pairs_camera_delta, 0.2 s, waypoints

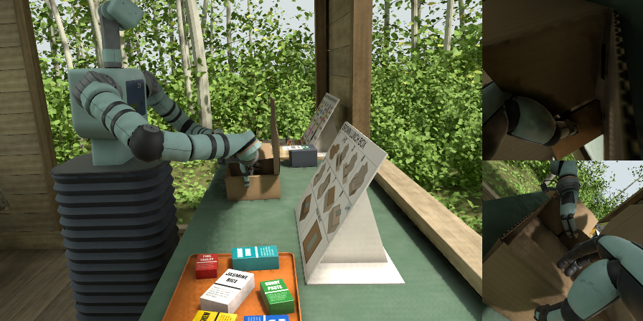R 23 62 1292, 8 87 48, 8 -49 87, 51, tips 13 8 104, 18 71 106, 3 71 105. L 64 25 1528, 89 41 21, -10 -28 95, 0, tips 13 -35 104, 18 -44 104, 2 -44 105. Base. Camera 434, -6 -97 -24

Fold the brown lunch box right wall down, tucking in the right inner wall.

R: position x=+2 y=+16 z=+2 rotation rx=-8.2 ry=-1.5 rz=+0.6 grip=-1 thumb thumb_x=+0 thumb_y=+0 thumb_z=+0 index index_x=-1 index_y=+0 index_z=-1 middle middle_x=+0 middle_y=+0 middle_z=+0 | L: position x=+1 y=+3 z=+2 rotation rx=+0.2 ry=+0.3 rz=-1.3 thumb thumb_x=+7 thumb_y=-38 thumb_z=-26 index index_x=-3 index_y=+22 index_z=-13 middle middle_x=+2 middle_y=+10 middle_z=-6 | base forward=+0 left=+0 turn_left=+0.0
